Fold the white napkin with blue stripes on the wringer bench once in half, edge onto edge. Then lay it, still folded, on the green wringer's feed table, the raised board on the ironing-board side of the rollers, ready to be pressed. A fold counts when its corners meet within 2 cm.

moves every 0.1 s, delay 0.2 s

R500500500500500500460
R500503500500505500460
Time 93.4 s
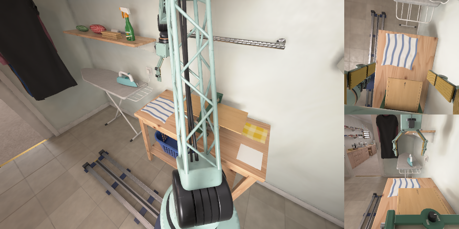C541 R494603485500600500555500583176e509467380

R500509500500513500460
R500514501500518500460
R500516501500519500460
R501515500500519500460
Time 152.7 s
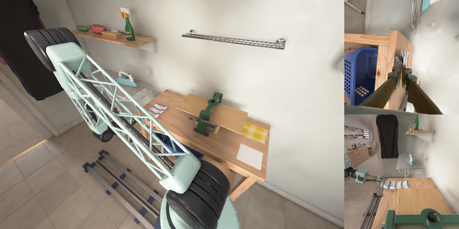C541 R444671444551536578520407530002e407526372

R512456513491500507500
R513455516491500507500
R516454517492500506500
R517454518492501505500
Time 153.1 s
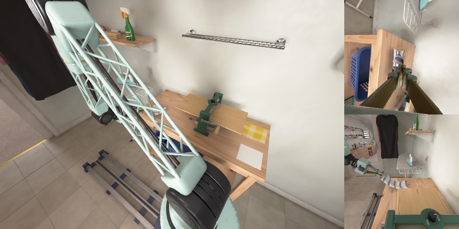C541 R447655448548549573526413541002e426499369

R518455518493500504500
R518456519494500504500
R520456519495500504500
R522457519495500504500
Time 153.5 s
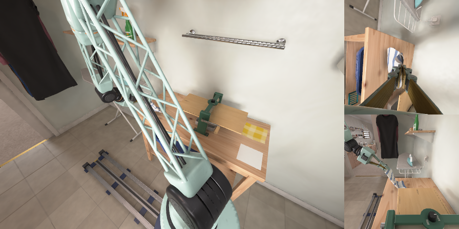C541 R455634456544561566533421552002e449478364

R524458519495500503500
R525459519496500503500
R527460519497500503500
R529461519498500502500
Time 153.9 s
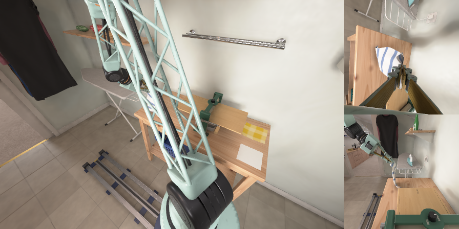C541 R464617464540569561537427558002e469464358

R531463519498500501500
R532464519
R534466519
R536467517
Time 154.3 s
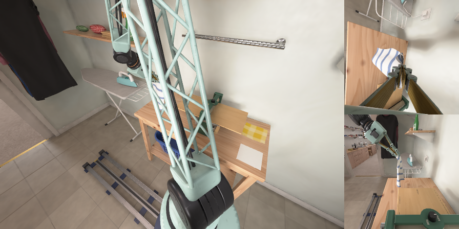C541 R476601472537573557540431561002e484456352

R537470516
R539472515
R536476514
R529481510
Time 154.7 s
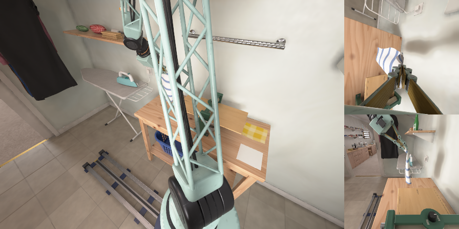C541 R491588479537573557540432561002e495451348

R519488507
R509494503
hold
hold
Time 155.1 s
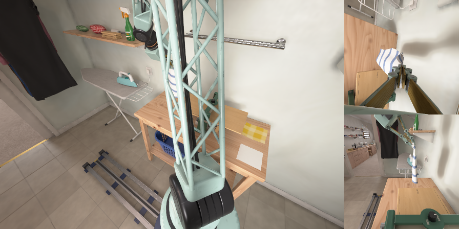C541 R502581483537573558540431561002e502449345

hold
hold
hold
hold
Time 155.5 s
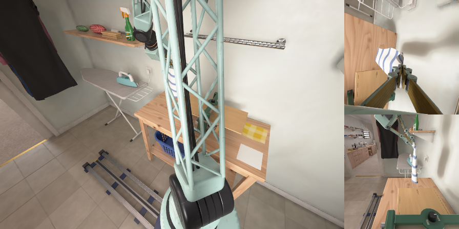C541 R502581483538572558539431560002e502449345

hold
hold
hold
hold
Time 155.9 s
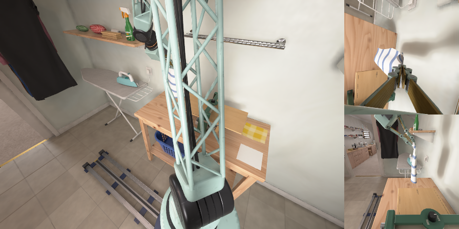C541 R502581483538572558539431560002e502449345

hold
hold
hold
hold
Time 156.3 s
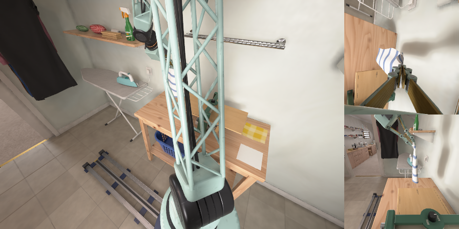C541 R502581483538572558539431560002e502449345

hold
hold
hold
hold
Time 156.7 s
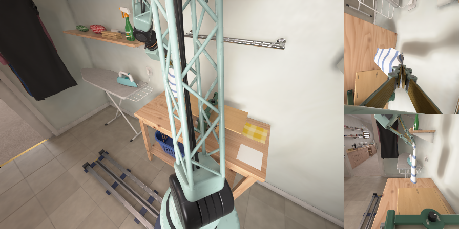C541 R502581483538572558539431560002e502449345

hold
hold
hold
hold
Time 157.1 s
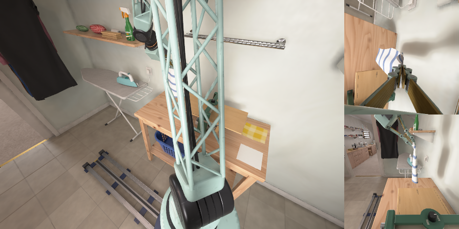C541 R502581483538572558539431560002e502449345

hold
hold
hold
hold
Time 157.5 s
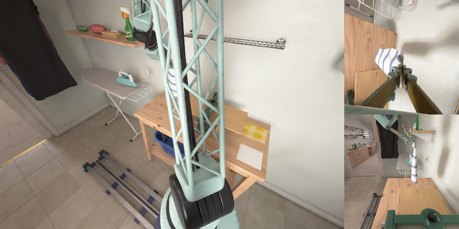C541 R502581483538572558539431560002e502449345

R514497505
R528494511
R541493515500501501500
R545492515
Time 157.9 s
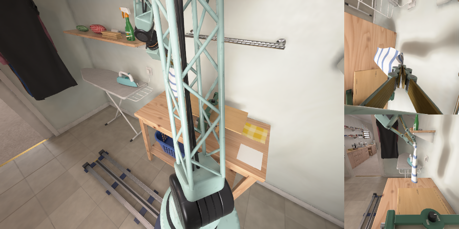C541 R505580485539572558539430560002e503449346

R548493513
R550496511
R550498508
R550500506
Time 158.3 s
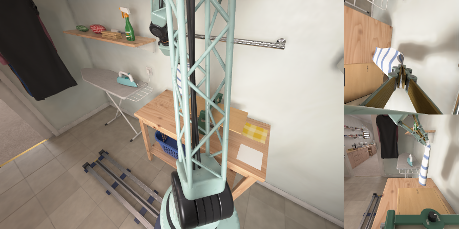C541 R524577491538573557541432561002e510449347

R550501504
R549502502
R547504498
R545507494
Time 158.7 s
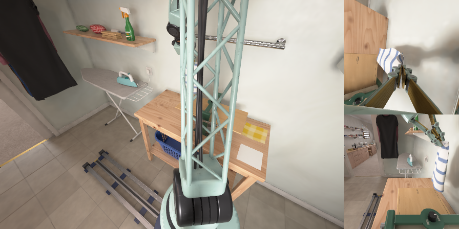C541 R542577493538573557540431560002e518448348

R539514492
R531521491
R518529492
R507533492
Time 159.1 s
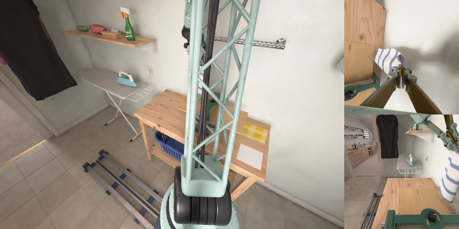C541 R562581491538572558540431560002e526448348

R495531488
R489526482
R484522476499500500500
R482521473497500501500
